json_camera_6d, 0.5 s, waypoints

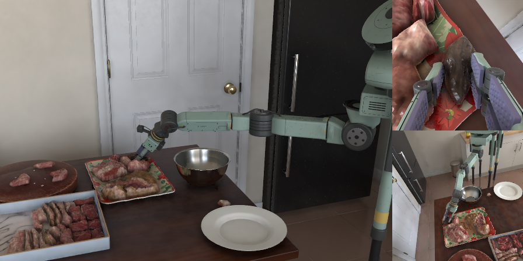R -239 108 1990, -54 58 61, 29 -55 78, 34. Camera 814, 1 -94 -34
{"arm": {"position": [-0.239, 0.108, 1.990], "rotation": [-0.793, -0.595, -0.132, 0.286, -0.555, 0.781], "gripper": 0.034}}

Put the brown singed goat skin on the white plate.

{"arm": {"position": [-0.239, 0.110, 1.991], "rotation": [-0.796, -0.592, -0.124, 0.289, -0.553, 0.782], "gripper": 0.016}}
